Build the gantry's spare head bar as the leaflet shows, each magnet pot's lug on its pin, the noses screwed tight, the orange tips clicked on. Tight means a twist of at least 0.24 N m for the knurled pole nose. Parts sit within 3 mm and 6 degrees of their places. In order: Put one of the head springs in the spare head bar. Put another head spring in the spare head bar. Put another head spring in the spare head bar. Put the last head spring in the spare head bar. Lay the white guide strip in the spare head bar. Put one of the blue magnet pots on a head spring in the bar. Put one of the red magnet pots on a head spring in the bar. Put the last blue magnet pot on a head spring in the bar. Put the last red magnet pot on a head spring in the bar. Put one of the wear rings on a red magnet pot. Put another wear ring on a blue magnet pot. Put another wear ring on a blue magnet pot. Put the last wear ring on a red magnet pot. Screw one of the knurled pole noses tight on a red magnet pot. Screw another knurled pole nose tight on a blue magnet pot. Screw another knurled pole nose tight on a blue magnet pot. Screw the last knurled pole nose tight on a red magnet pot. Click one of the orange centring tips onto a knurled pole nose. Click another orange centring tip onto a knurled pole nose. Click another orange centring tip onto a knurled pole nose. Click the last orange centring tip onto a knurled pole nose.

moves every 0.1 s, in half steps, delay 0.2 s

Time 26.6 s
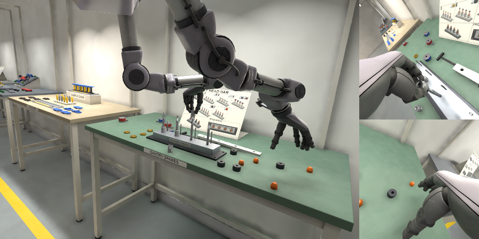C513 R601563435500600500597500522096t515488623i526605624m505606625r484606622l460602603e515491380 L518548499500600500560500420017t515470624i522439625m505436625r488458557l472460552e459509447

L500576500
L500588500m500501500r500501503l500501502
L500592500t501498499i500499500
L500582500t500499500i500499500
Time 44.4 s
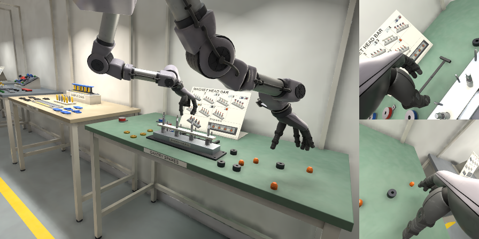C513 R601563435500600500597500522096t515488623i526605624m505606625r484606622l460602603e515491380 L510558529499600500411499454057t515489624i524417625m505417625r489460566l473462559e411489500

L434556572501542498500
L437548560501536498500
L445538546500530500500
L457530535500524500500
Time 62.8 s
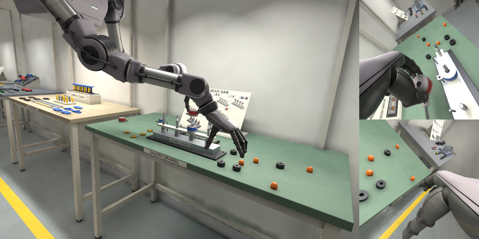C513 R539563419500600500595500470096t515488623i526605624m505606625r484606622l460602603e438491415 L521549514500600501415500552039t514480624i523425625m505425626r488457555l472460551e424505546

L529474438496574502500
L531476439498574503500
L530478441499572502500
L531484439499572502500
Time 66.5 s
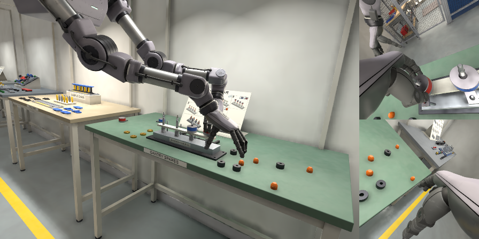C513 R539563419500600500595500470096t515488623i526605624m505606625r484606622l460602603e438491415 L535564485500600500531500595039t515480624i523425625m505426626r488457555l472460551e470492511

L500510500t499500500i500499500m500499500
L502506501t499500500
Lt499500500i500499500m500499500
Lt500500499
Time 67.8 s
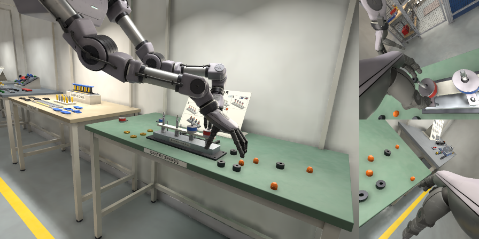C513 R539563419500600500595500470096t515488623i526605624m505606625r484606622l460602603e438491415 L535552486501600500524500597057t515489624i524416626m505417625r489459564l473462559e463497518

L438514626498428503500r500500501
L438526626497426501500
L440530627498424499500
L440532627500424500500
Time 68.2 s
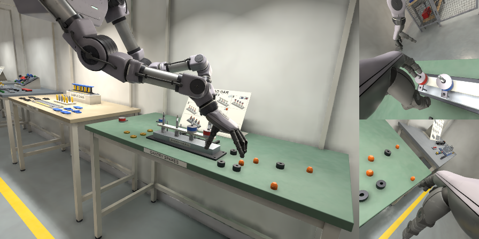C513 R539563419500600500595500470096t515488623i526605624m505606625r484606622l460602603e438491415 L525548508500600501480499598060t515490624i524416626m505416625r489460566l473462559e440500549

L439534629499424502500
L439534629498426499500
L443532627499426497500
L443530627501426498500
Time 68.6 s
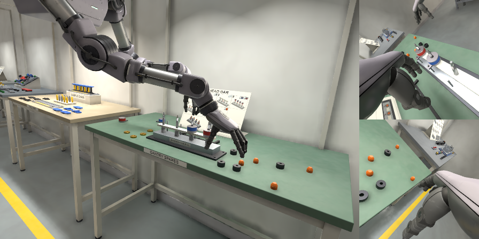C513 R539563419500600500595500470096t515488623i526605624m505606625r484606622l460602603e438491415 L512555534499600500433499574060t515490624i524416626m505416625r489460566l473462559e420485576

L441532626500426500500
L442532624501428498500
L443532622501430498500
L443532622501430498500
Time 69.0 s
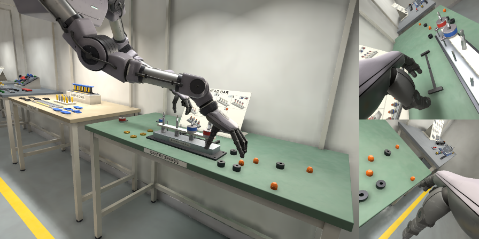C513 R539563419500600500595500470096t515488623i526605624m505606625r484606622l460602603e438491415 L501561559499600499405500531060t515490624i524416626m505416625r489460566l473462559e408472586

L443532622501428498500
L441534626502426501500
L441534628500426500500
L443532630501426498500
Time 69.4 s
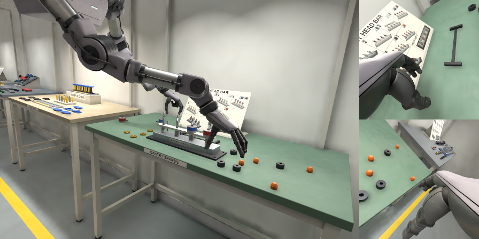C513 R539563419500600500595500470096t515488623i526605624m505606625r484606622l460602603e438491415 L489567584500600500402500481060t515490624i524416626m505416625r489460566l473462559e402467588

L443530622501428498500
L449526609502434501500
L461522586502448501500
L474514557502466501500
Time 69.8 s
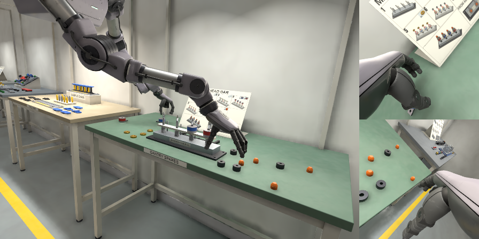C513 R539563419500600500595500470096t515488623i526605624m505606625r484606622l460602603e438491415 L477573609500600499424500436060t515490624i524416626m505416625r489460566l473462559e401469587

L487508529500482500500
hold
hold
hold
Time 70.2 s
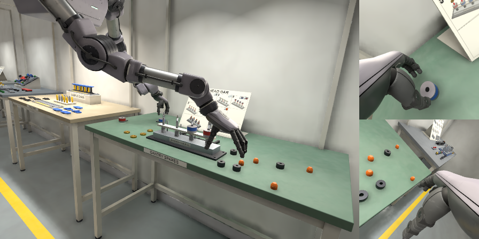C513 R539563419500600500595500470096t515488623i526605624m505606625r484606622l460602603e438491415 L472576620500600499439499421060t515490624i524416626m505416625r489460566l473462559e401470586

L501526498502500501500t500497500i500503500m500503500
L499550497t500493500i499506500m500507500
L497558493t500490500i499509500m500510500
L499548497t500489500i499510500m500511500
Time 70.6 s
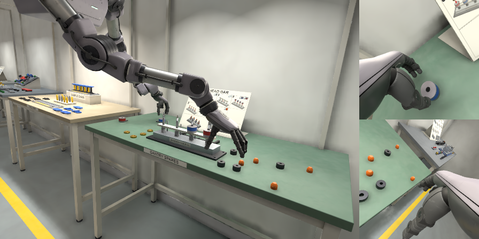C513 R539563420500600500595500470096t515488623i526605624m505606625r484606622l460602603e438491415 L472579620500600500439500421057t515489624i524417626m505417625r489460566l473462559e402476582

L500526500t500490500m500505500
Lt500502500i499506500m500499500
Lt501488498i500506499m500507498r500500499
Lt503474493i499512497m500514495r500500497l500500498
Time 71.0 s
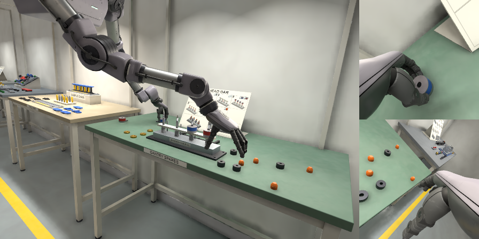C513 R539563419500600500595500470096t515488623i526605624m505606625r484606622l460602603e438491415 L472587619500600500439500421041t514482625i523426626m505424626r489460566l473462559e403483577

Lt504463488i499517495m500519493
Lt503467490i499515496m500517494r500500497l500500497
L500496500t502476493i499512497m500513496r500500497
L500476496500506500500l500500498
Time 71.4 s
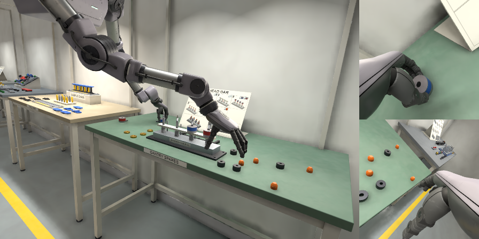C513 R539563419500600500595500470096t515488623i526605624m505606625r484606622l460602603e438491415 L472587619500600500439500421039t515480624i523427625m505425625r489460563l473462557e403483576

L504452486501516498500t502474493m500514496r500500497l500500498
L513430456501536498500t503470491i499514497m500516495l500500498
L523420418500552500500t503467489i499516496m500517494r500499497l500499498
L527428388499560502500t504465489i499517496m500518494l500499498
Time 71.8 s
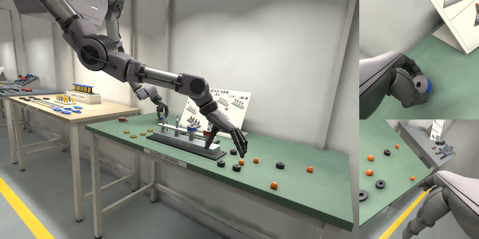C513 R539563419500600500595500470096t515488623i526605624m505606625r484606622l460602603e438491415 L473579615500600501430501429039t514480624i523427625m505425625r489460559l473462554e400474583

L532438372497564501500r500499498l500499498
L532446365497566501500r500499498l500499498
L533450367497564501500
L533452367498564499500
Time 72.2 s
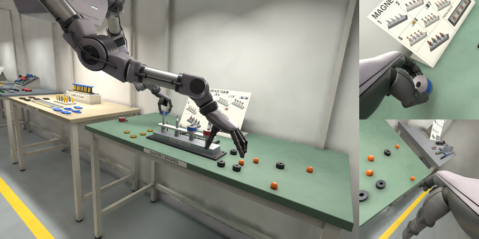C513 R539563419500600500595500470096t515488623i526605624m505606625r484606622l460602603e438491415 L479566591500600501406500466039t514480624i523427625m505425625r488458557l472461552e402459592

L535452368500564500500
L534454373500562500500
L535454376497560501500
L531454378498558499500
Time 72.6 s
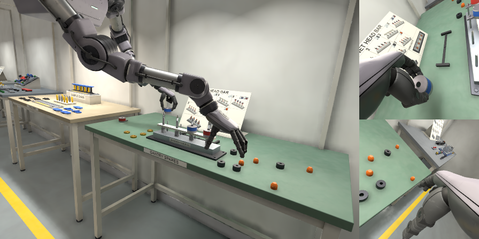C513 R539563419500600500595500470096t515488623i526605624m505606625r484606622l460602603e438491415 L486556564500600501400500510039t514480624i523427625m505425625r488458556l472460551e405456594

L531454378500560500500
L531454371500564500500
L533454367500564500500
L532464369500562500500
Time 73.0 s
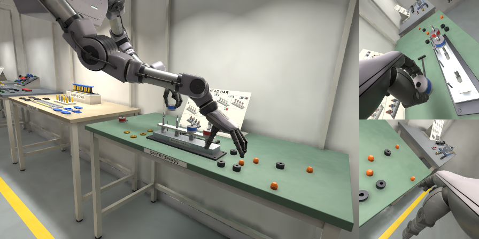C513 R539563419500600500595500470096t515488623i526605624m505606625r484606622l460602603e438491415 L492547539500600500413500549039t514480624i523427625m505425625r488458556l472460551e407466589

L530480380500558500500
L521502409499548502500
L513522449499532502500
L506524483500516500500
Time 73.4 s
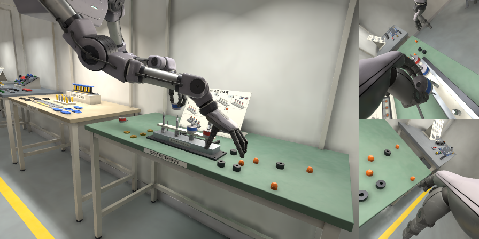C513 R539563419500600500595500470096t515488623i526605624m505606625r484606622l460602603e438491415 L498543515501600500440500580039t514480624i523427625m505425625r488458556l472460551e411491569

L502512497500506500500
hold
hold
hold
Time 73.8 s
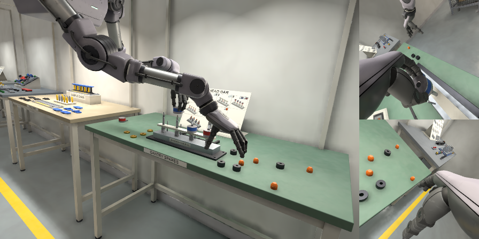C513 R539563419500600500595500470096t515488623i526605624m505606625r484606622l460602603e438491415 L498546512500600500446500584039t514480624i523427625m505425625r488458556l472460551e412495564

hold
L499500502
hold
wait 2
L503504499
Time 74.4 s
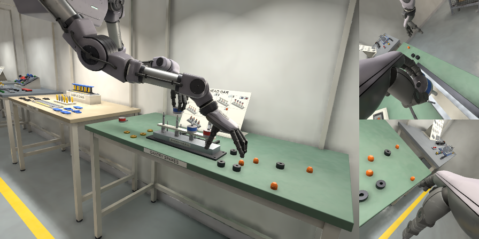C513 R539563419500600500595500470096t515488623i526605624m505606625r484606622l460602603e438491415 L498547513500600500446500584039t514480624i523427625m505425625r488458556l472460551e412495564

L503514499
L501524498
L500534500
L500552500
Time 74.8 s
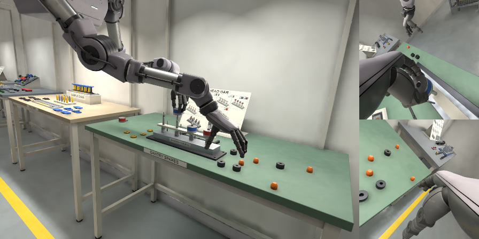C513 R539563419500600500595500470096t515488623i526605624m505606625r484606622l460602603e438491415 L498550512500600500446500584039t514480624i523427625m505425625r488458556l472460551e411496562

L500564500
L498554499
L500534500
L502516501
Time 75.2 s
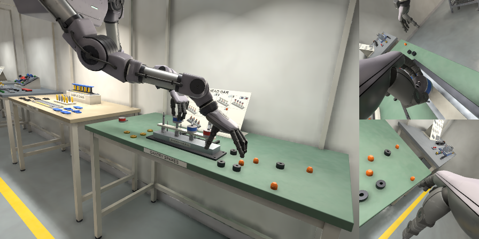C513 R539563419500600500595500470096t515488623i526605624m505606625r484606622l460602603e438491415 L498561512500600500446500584039t514480624i523427625m505425625r488458556l472460551e410500555

hold
L500498500
hold
hold
hold
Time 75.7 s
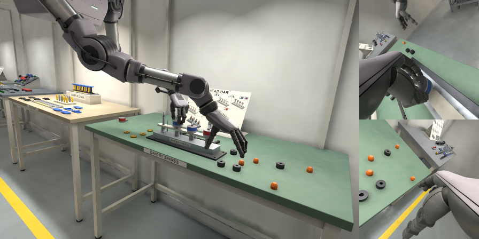C513 R539563419500600500595500470096t515488623i526605624m505606625r484606622l460602603e438491415 L498563512500600500446500584039t514480624i523427625m505425625r488458556l472460551e410501554

L500502500
L502510501t503473493i499513497m500514496r500499500
L502512501t501491498i500504499m500505499r500499500
L500510500t500501500i500499500m500499500r500501500
L500504500r500501500
